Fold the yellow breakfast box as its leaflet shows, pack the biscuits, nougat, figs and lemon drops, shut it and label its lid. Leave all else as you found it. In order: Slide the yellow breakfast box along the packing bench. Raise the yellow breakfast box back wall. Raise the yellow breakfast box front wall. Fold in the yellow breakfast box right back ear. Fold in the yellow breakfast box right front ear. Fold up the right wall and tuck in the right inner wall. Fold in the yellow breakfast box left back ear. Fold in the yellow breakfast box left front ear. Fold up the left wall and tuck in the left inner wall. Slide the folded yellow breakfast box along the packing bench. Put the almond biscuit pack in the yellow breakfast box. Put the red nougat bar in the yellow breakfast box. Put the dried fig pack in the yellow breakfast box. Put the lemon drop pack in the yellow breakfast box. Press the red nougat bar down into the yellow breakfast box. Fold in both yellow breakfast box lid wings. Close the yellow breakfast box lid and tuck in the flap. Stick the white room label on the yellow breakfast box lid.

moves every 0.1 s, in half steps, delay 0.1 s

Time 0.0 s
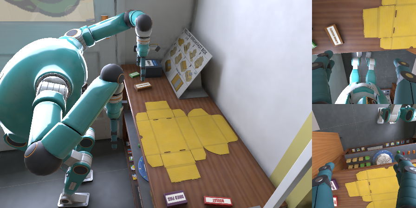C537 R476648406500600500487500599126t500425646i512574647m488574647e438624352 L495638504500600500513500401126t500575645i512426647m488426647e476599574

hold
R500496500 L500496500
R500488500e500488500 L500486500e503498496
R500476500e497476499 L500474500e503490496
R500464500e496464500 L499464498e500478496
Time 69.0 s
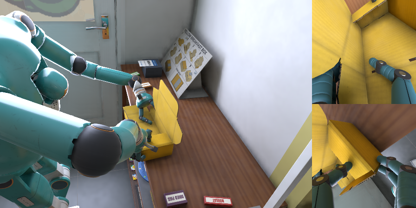C537 R505674410524586544459550424053t500466645i512535646m488537646e482579324 L514683463546541421418555481030t500519642i512470647m488474646e415642511

R514526510467502516500e519474587
R513526507467500516500t500498500i500500501m500499500
R511522507469500515500i500501500
R507514504481500510500
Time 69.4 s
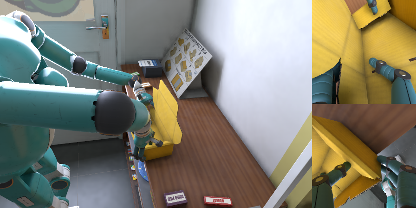C537 R507679412512597522454525415057t500463645i512536647m488538646e487573342 L514683463546541421418555481030t500519642i512470647m488474646e415642511

R506508501
Rm500498500
hold
R504506499498502500500t500502500i500498500m500497500
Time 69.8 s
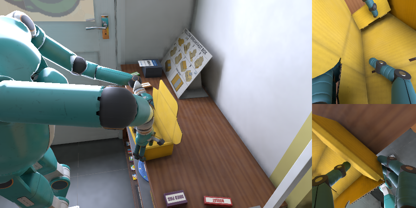C537 R507679412509598517454519413058t500462645i512537646m488539646e487573347 L514683463546541421418555481030t500519642i512470647m488474646e415642511

R501508496486500499500t500510499i500493500m500492500
R498510491474498496500t500513498i500490499m500489499
R497512489471498493500t500514498i500489499m500489499
R495510488469498492500t500514497i500488498m500488498e497492561
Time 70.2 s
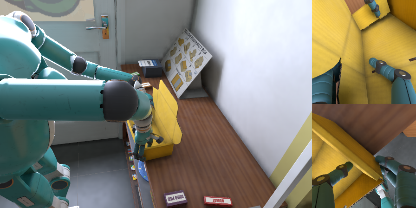C537 R506680411511599505455510411045t500469644i512530646m488532646e488573352 L514683463546541421418555481030t500519642i512470647m488474646e415642511

R496508491469498492500t500513497i500489498m500489498
R498508493471498493500t500513497i500490498m500489498
R499506496482498498500t500511498i500491499m500490499
Rt500509498i500491499m500491499
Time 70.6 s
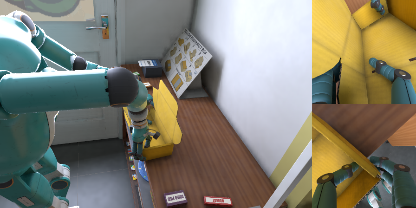C537 R505682409517597484456493410021t500482642i512519644m488521644e487572365 L514683463546541421418555481030t500519642i512470647m488474646e415642511

R503500497511500505500t500508498i500491498m500491499
R503498497523500508500t500508498i500490498m500490498
R505498497528500511500t500508497i500490497m500489497
R504496499530500512500t500511497i500489497m500488497
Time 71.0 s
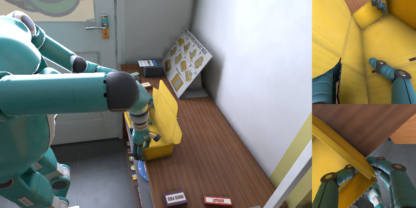C537 R504682408513599494457500410010t500488642i512513644m488516645e487572360 L514683463546541421418555481030t500519642i512470647m488474646e415642511

R504496499531500510500t500511496i500488496m500487496
R504494501531500510500t500511496i500488496m500486496
R503492503530500512500t500511495i500486495m500485495e494508441
R505492503528500511500t500513495
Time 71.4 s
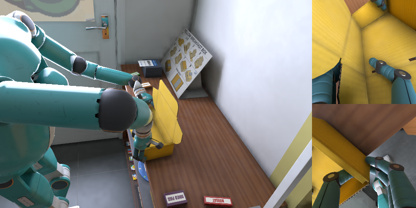C537 R504681407505599515456515411004t500491642i512510644m488513645e487574346 L514683463546541421418555481030t500519642i512470647m488474646e415642511

R505492505519500507500t500514494
Ri500485494
hold
hold
R501498511495502497500
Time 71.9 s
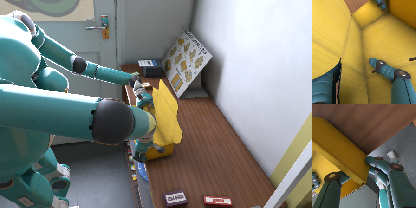C537 R505680407501597524456522413004t500490643i512511645m488512646e486575339 L514683463546541421418555481030t500519642i512470647m488474646e415642510

R501502511483502494500
R501502511479500493500
R501502511479500493500
R500504508480502491500
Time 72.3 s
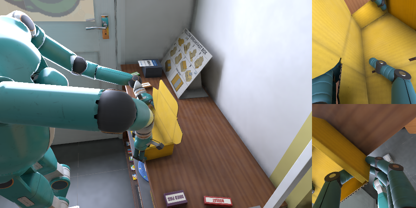C537 R505681407505599513457514411003t500492643i512511645m488512645e487573346 L514683463546541421418555481030t500519642i512470647m488474646e415642510

R500506508478502490500i500484492
R500506508477500492500
R500508508479500493500e498498559
R500506508487500495500t500510495i500484492
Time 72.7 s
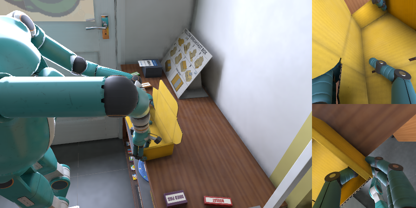C537 R504681407512599495457501410001t500493642i512510645m488511645e487572357 L514683463546541421418555481030t500519642i512470647m488474646e415642510

hold
hold
R503512505
R505520505500500500500i500483491m500490496
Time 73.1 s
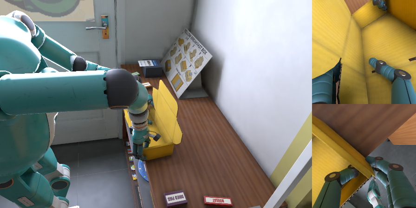C537 R504682407514598489457496410000t500493642i512510645m488510644e487571362 L514683463546541421418555481030t500519642i512470647m488474646e415642510

R505522505492500498500
R505522505485500494500t500511494i500487495m500489496
R503522505481500493500
R503522505479500493500
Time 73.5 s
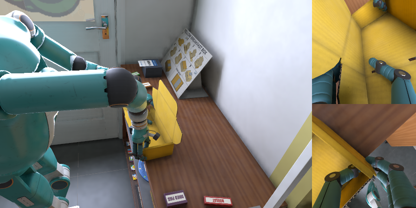C537 R504682408516597483457492410000t500494641i512511644m488510644e486572366 L514683463546541421419555481030t500519642i512470647m488474646e415642510

R503520503487500495500
hold
hold
R506510500519500507500t500505498i500492497m500494498
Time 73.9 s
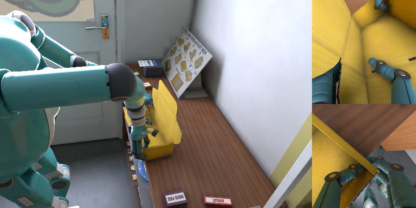C537 R504683408520594473456484411000t500495640i512512645m488511644e485574373 L514683463546541421419555481029t500519642i512470647m488474646e415642510

R508502500536500513500t500501500i500499500m500499500
R510496500542500515500t500498500i500502500m500501500
R510486502542500515500t500497500i500503500m500502500e505492413
R505456503531500510500t500496500i500503500m500503500e497474429
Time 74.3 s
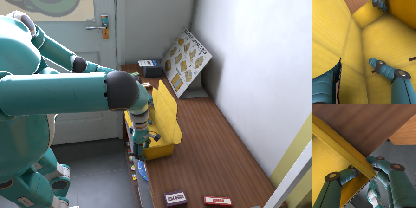C537 R505682408512599493457499410002t500494641i512514645m488512645e487572359 L514683463546541421418555482029t500519642i512470647m488474646e415642511

R503428503519500507500t500489502i500507500m500508500e491456444
R506422500511504505500t500482503i500512500m500514500
R514434493507508506500t500484504i500513501m500516501
R525462484503516505500t500489503i500508501m500513501
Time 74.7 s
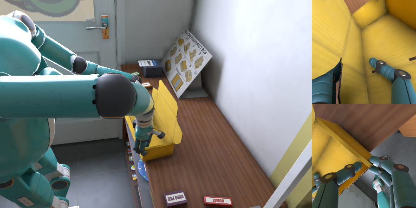C537 R506669408508599510456512411021t500483642i512522646m488521645e486564346 L514683463546541421419555482030t500519642i512470647m488474646e415642510

R532490477499522506500t500494502i500502501m500503501
R522502485497516503500i500499500m500498501
Rm500496500
Rt500499500
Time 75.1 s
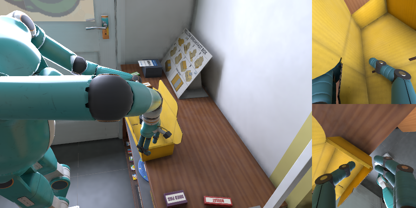C537 R511663404506599509445511417040t500472645i512529647m488530647e485563342 L514683463546541421419555482030t500519642i512470647m488474646e415642510

hold
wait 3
R501504502
hold
hold
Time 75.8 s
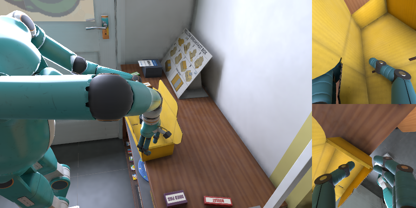C537 R511664405506599509445511417040t500471645i512529647m488528646e485563342 L514683463546541421419555482030t500519642i512470647m488474646e415642510

hold
R510516500500500502500t500497500i500502500m500503500
R516528500
R514528501i500502500
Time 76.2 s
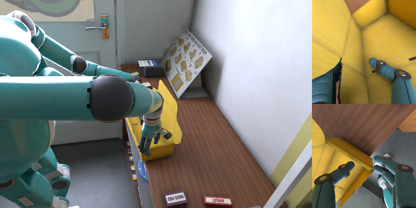C537 R512666405505599509445510417042t500470645i512529647m488529646e485564343 L514683463546541421419555482030t500519642i512470647m488474646e415642510

R508522502
R504522501i500501500e503508513
R502526500t500498501
R502526499
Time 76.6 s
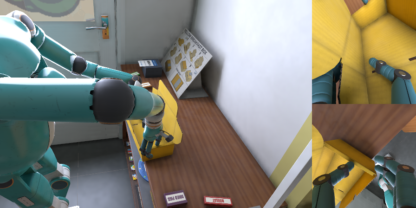C537 R513669406506599510445512417043t500471644i512531647m488531646e486567344 L514683463546541421419555482030t500519642i512470647m488474646e415642510

Rt500496502
Rt500494502
Rt500493503
Rt500492503
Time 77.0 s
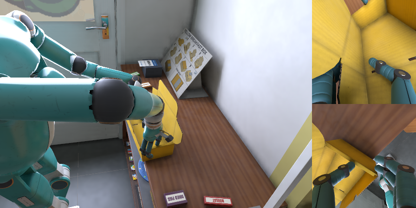C537 R513669406507599511445513417042t500472644i512531647m488531646e486567344 L514683463546541421419555481029t500518642i512470647m488474646e415642510

hold
R501516494t500487503i500504500m500504500
R501482494t500476502i500512500m500512500
R500444498496508507500t500465500i500520500m500520500
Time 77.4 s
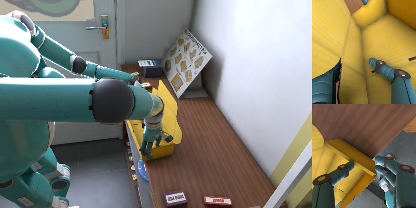C537 R513668405507599510445512417048t500467645i512532647m488533646e486567344 L514683463546541421419555482029t500518642i512470647m488474646e415642510

R497428512511532513500t500470498i500526500m500525500
R490446516524556520500t500479499i500528500m500523500e488478464
R485466519529568524500i500518500m500521500e490488465
R486472523529570526500t500495501i500513499e490496465
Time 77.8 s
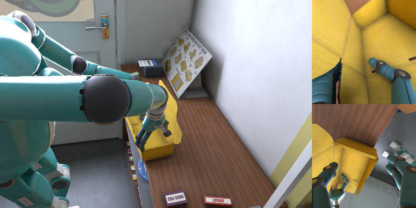C537 R511656408501598521422514439112t500432645i512562648m488560647e484561338 L514683463546541421419555482030t500519642i512470647m488474646e415642511

R487478526527570532500t500497500m500508499e493506471
R493484529523568539500e499512481
R498490533517564546500m500501500e505524495 L498524501502500499500
R503496536514562551500t500501500e507534504
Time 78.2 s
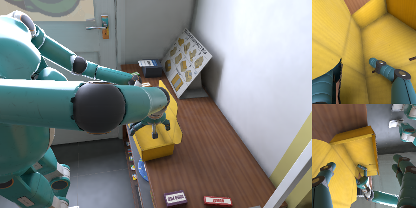C537 R508651414493591541401497489125t500428645i512570647m488570646e482561332 L514683463546541421419555482030t500519642i512470647m488474646e415642510

R507496537514560553500t500501500e507536506
R505500536513560555500e507538506
R505508536513558555500e507554498 L495524503
R505510538514556553500e503574488
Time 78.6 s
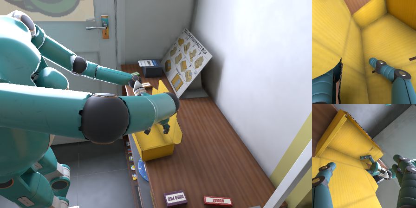C537 R509649423481580556415457532124t500429645i512570647m488571647e484568333 L514683463546541421419555482030t500519642i512470647m488474646e415642510

R505520536514554551500e500588485
R509526537515552549500e495592486
R509530539516552551500e492594492
R509526537515548547500e487586495
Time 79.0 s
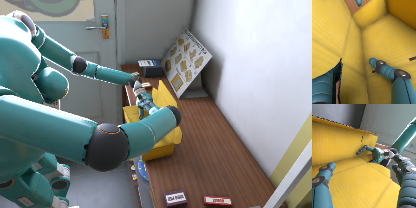C537 R510653432479565573457427552124t500429645i512570647m488570647e484586331 L514683463546541421419555481030t500519642i512470647m488474646e415642510

R509514523510530527500
R502508507504510509500
R501504502
hold
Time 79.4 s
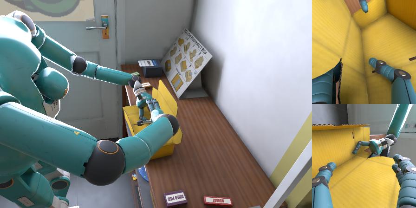C537 R511655436482557580480418553124t500429645i512570647m488570647e482597330 L514683463546541421419555482030t500519642i512470647m488474646e415642510

R502510500
R500540502
R499572504
R500572502500498502500
